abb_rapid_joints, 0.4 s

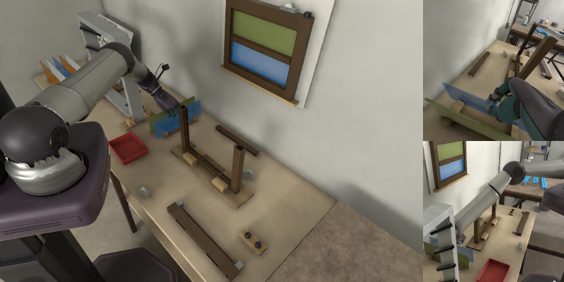R joints -67 92 21 36 115 -79 -15, 368 559 91, 32 19 -93, 51 -86 0, 0, tips 15 38 125, 24 52 126, 6 54 125, -10 40 65, -22 39 59. Torso joints 820. Camera 316 -446 845, 15 72 -68, 98 -20 0
MoveAbsJ [-67.5,92.4,21.5,35.6,115.1,-78.9,-15.0], vmax, fine, tool0;
g_MoveTo 0.5;
Set_thumb [15.0,37.6,124.5];
Set_index [24.2,52.4,126.2];
Set_middle [6.3,53.8,124.9];
Set_ring [-9.9,40.1,65.1];
Set_little [-21.6,39.2,59.0];
Set_torso [820.3];

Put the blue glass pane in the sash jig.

MoveAbsJ [-66.4,85.9,21.2,42.1,116.1,-79.7,-14.5], vmax, fine, tool0;
g_MoveTo 0.0;
Set_thumb [17.1,55.3,118.7];
Set_index [21.5,41.7,122.3];
Set_middle [5.3,47.8,121.9];
Set_ring [-9.9,40.1,60.9];
Set_little [-20.0,39.4,54.8];
